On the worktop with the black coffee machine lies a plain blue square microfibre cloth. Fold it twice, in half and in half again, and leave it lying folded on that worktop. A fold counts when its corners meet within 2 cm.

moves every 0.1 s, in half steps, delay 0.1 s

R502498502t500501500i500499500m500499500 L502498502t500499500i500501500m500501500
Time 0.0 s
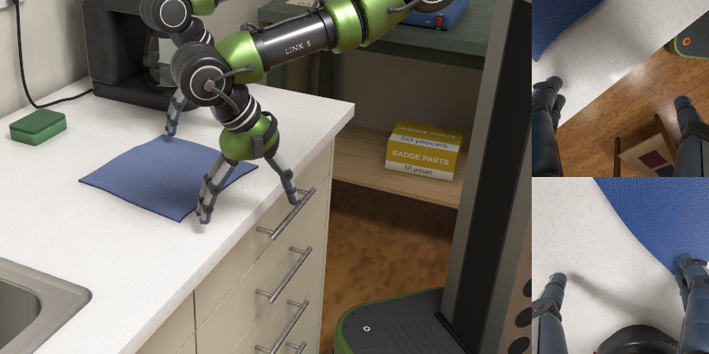C530 R474642549500600500406500467126t500425646i512574647m488574647e528557586 L496642473500600500594500533126t500575645i512426647m488426647e557556495

R491492489495512509500t500509500i500491500m500491500 L485492493495510511500t500491500i500509500m500509500
R469484467486528521500t500512500i500488500m500488500 L456486480489526529500t500488500i500512500m500512500
R465474455484546524500t500511500i500489500m500489500 L443476475486544538500t500489500i500511500m500511500
R476462456485556516500t500510499i500490499m500490499 L454468478485556532500t500489500i500511500m500511500
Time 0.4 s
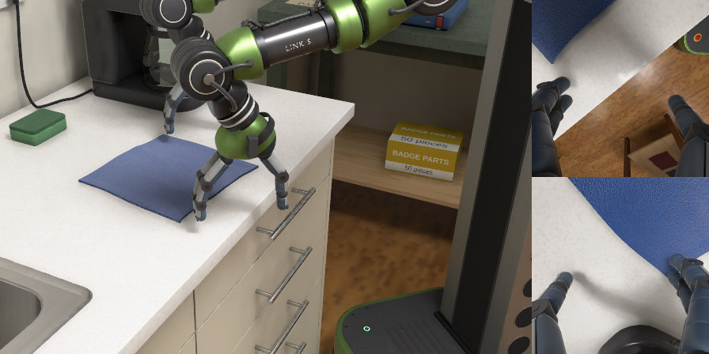C530 R470640544491600495403490480109t500436646i512562647m488562647e529559587 L490641471488599496597513521109t500564646i512438647m488438647e559559496

R494454462492562501500t500511500i500489500m500489500 L473458487484566518500t500489500i500511500m500511500
R507452467495566490500t500511500i500489500m500489500 L485456495485572508500t500489500i500511500m500511500
R513450471500566484500t500512500i500488500m500488500 L496454502484578500500t500489500i500511500m500511500
R513450473504566481500t500511500i500489500m500489500 L503452508485580491500t500489500i500511500m500511500
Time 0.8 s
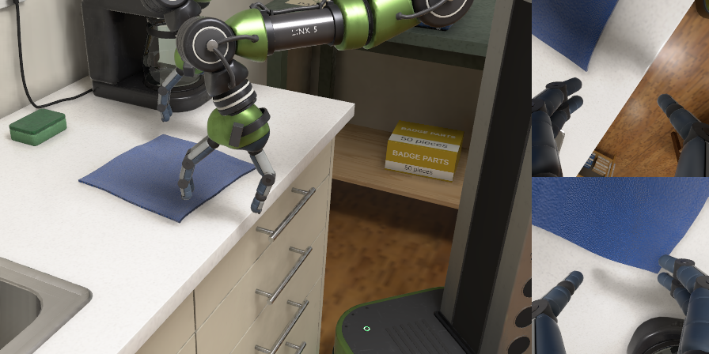C530 R470633538492600496402492518083t500449646i512549647m488549647e530560588 L486634469478597495596520480083t500551646i512450647m488450647e564563500

R505452469504570483500t500511500i500489500m500489500 L512452515486582485500t500489500i500511500m500511500
R492454463503574488500t500511500i500488500m500488500 L514452523488580481500t500489500i500511500m500511500
R476458458501580492500t500512500i500488500m500488500 L521456530492578477500t500489500i500512500m500512500
R461460454500584496500t500512500i500488500m500488500 L522456538495574474500t500488500i500512500m500512500
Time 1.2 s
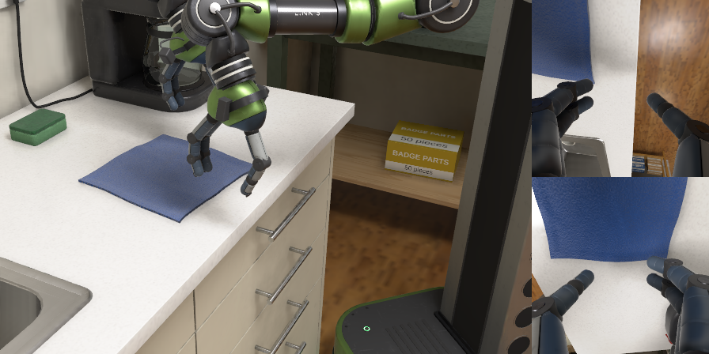C530 R469625532499600501418499557055t500463646i512535647m488535647e529558587 L488626472486599497577509437057t500538646i512463647m488463647e567566504

R451464453498586498500t500504499i500497499m500497499 L518458540497572474500t500499500i500501500m500501500
R445466455498586500500t500513497i500490498m500490498 L508462543500574478500t500491498i500507499m500507499
R444468461498586502500t500504499i500497499m500497499 L494464543501576486500t500495500i500505500m500505500
R442468465498586502500t500513497i500490498m500490498 L482468544499580492500t500491498i500507499m500507499
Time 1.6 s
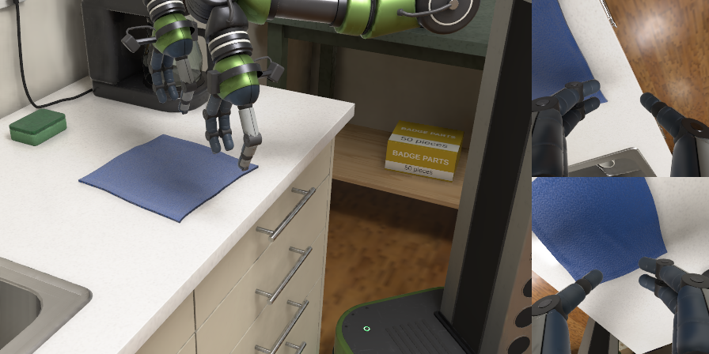C530 R460619524500600501455500590035t500475644i512526646m488526646e526555585 L490620479499600500543501410040t500529645i512471647m488471647e569568508

R443470471498584502500t500498501i500501501m500501501 L472470545500580498500t500482494i500514496m500514496
R442472478498582502500t500506499i500495500m500495500 L466472546500580500500t500495499i500504499m500504499
R446474485500578502500t500495502i500503501m500503501 L464474546500578500500t500505502i500498501m500498501
R451478493500574502500i500502501m500502501 L466476546500574500500
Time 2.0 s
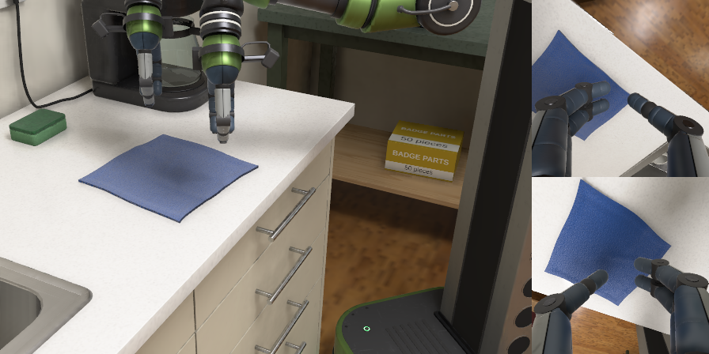C530 R450615519501600500503500600028t500478644i512523646m488523646e524552583 L484615486500600500498500400025t500521644i512478645m488478645e570569512

R458478498500568502500 L472480545500568500500
R464480504498564502500 L476482545500564502500
R473482509498556502500t500499500 L482482540500558502500
R481484514500550502500 L487484535500550502500
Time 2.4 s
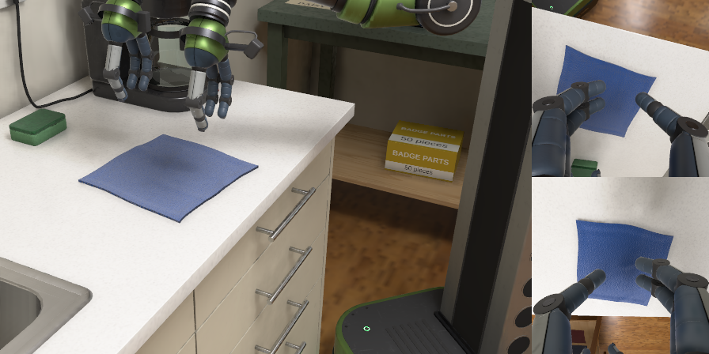C530 R443612519500600500540500592035t500474645i512526647m488526647e523551582 L479612494501600500460500409035t500527646i512475647m488475647e572570514

R489488513500538502500 L492486525500536502500
hold
L500496504500508500500
hold
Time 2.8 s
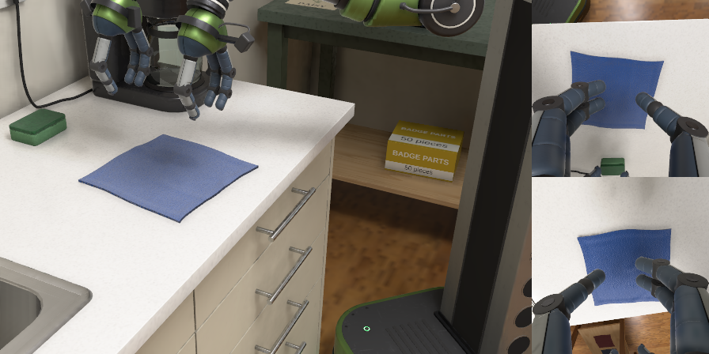C530 R441610521500600500555501584036t500473645i512526647m488526647e524552583 L478610497500600500445500416035t500527646i512475647m488475647e573571515

hold
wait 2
L502498502
R504496504 L504498502
R506496503 L504498504
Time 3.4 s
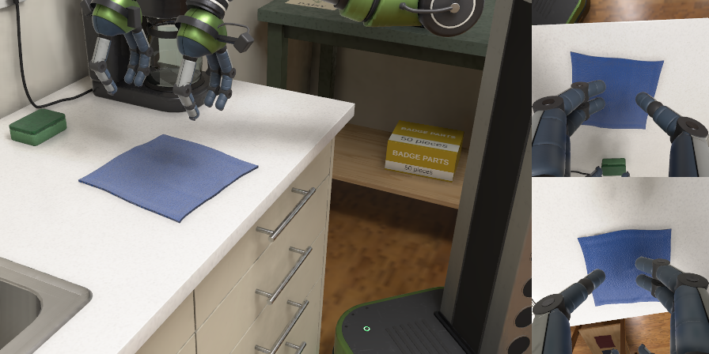C530 R441610521499600500555501584036t500473645i512526647m488526647e524552583 L478610497500600500445500416035t500527646i512475647m488475647e573571515

hold
hold
hold
hold
R502506502e494500497 L502506500e498506498
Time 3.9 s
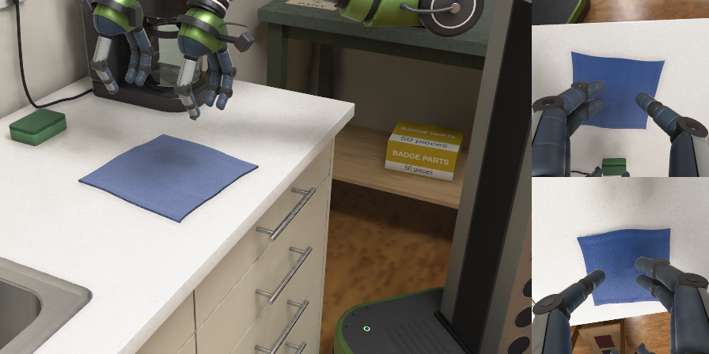C530 R442610521499600500555501584036t500473645i512526647m488526647e525553583 L478610497500600500445500416035t500527646i512475647m488475647e573571515

R502520502e494516497 L502520500e498522498
R502540502e494532497 L504540500e498538498
R502556502e494542497 L502556502e498548498
R502562502e494544497 L502562502e498552500
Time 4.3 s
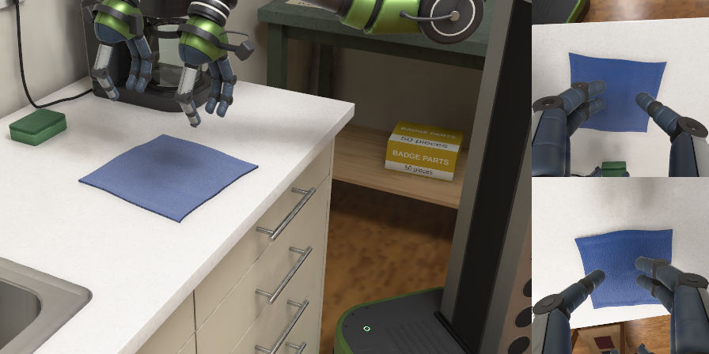C530 R441616521500600500555500584036t500473645i512526647m488526647e525558583 L478616497500600500445500416035t500527646i512475647m488475647e573576515

R502558502500500500500e494546497 L502558502e498550500
R502550502e496546498 L502552500e498550498
R504546502e496546498 L502548500e496550498
R504542502e496546498 L502544500e496550498
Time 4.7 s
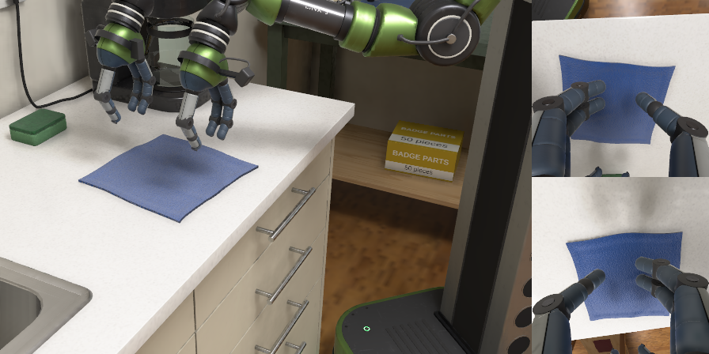C530 R441626521500600500555500584036t500473645i512526647m488526647e525567583 L478626497500600500445500416035t500527646i512475647m488475647e573585515

R504532500e496542496 L502532502e494546499
hold
hold
R502498502
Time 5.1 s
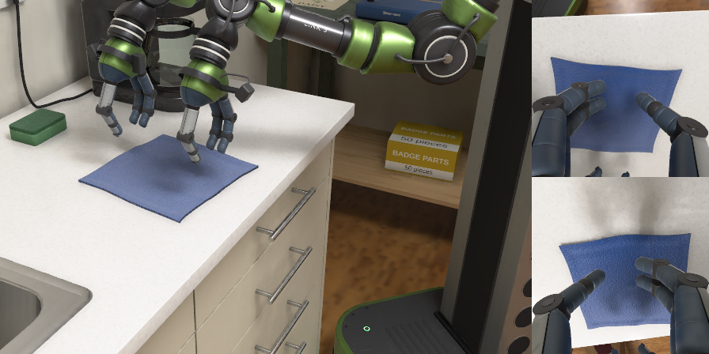C530 R441630521500600500555500584036t500473645i512526647m488526647e525573583 L478630497500600500445500416035t500527646i512475647m488475647e573591515

hold
hold
hold
R502528502500498500500 L504528502500498500500
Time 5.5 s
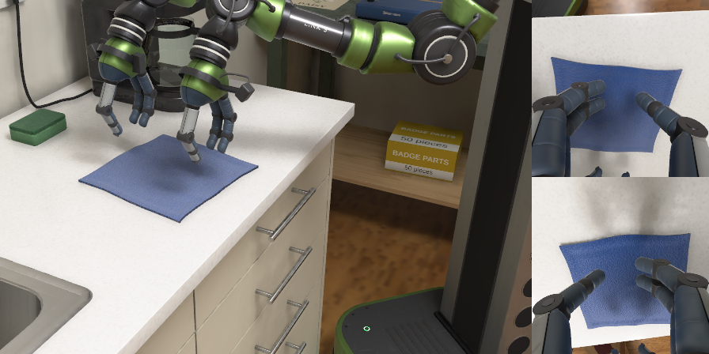C530 R442630521500600500555500584036t500473645i512526647m488526647e525573583 L478630497500600500445500416035t500527646i512475647m488475647e573591515

R500554504500496500500 L506554501
R502574504 L508574503500496500500
R500570504 L506572503
R502558502500498500500 L504558504
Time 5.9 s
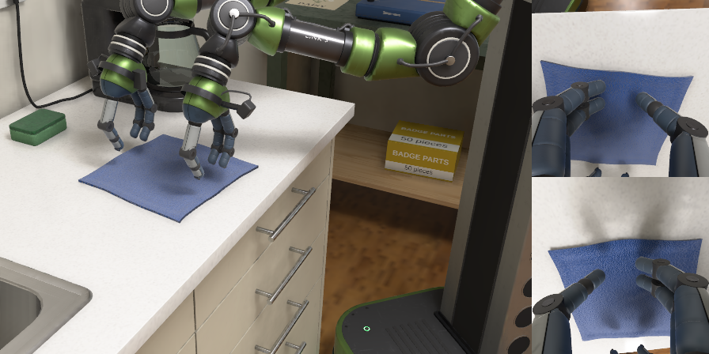C530 R441640521500600500553500585036t500473645i512526647m488526647e523571582 L479640497501600500447500415035t500527646i512475647m488475647e575592515

R502542504 L504542502
R502528502 L504526502
R502516502 L504516500
L502508500
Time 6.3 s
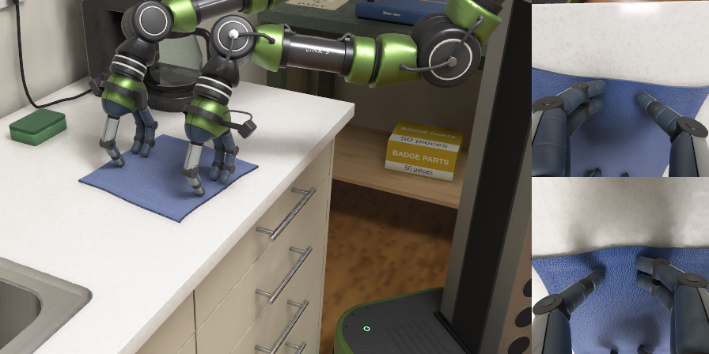C530 R441646521500600500553500585036t500474645i512526647m488526647e521568581 L479646497500600500447500415035t500527646i512475646m488475646e575592515

hold
Li500499500m500499500
Rt500499501
hold
Lm500499501
Rt500505500i500495500m500495500 Lt500495500i500504500m500504500
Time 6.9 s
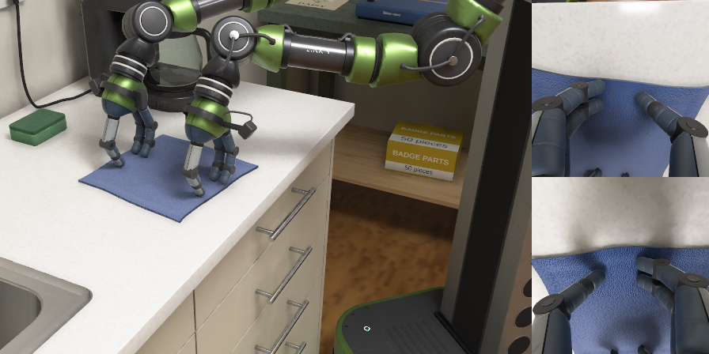C530 R441646521500600500553500585036t500473646i512526647m488526647e521568581 L479646497500600500447500415035t500527645i512474646m488474646e575592515

hold
Rt500505500m500495500 Lt500495500m500504500
Rt500505500i500495500m500495500 Lt500495500i500504500m500504500
Rt500505500m500495500 Lt500495500m500504500
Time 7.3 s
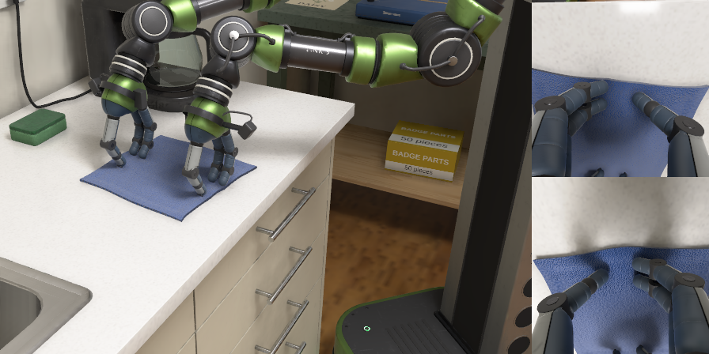C530 R441646521500600500553500585026t500478646i512521646m488521646e521568581 L479646497500600500447500415026t500522645i512478646m488478646e575592515

Rt500505500i500496500m500495500 Li500504500m500504500
Rt500505500i500496500m500495500 Lt500496501i500503501m500504501
Rt500505500i500496500m500496500 Lt500496501i500503501m500504501
Rt500505500i500496500m500496500 Lt500495500i500504500m500504500
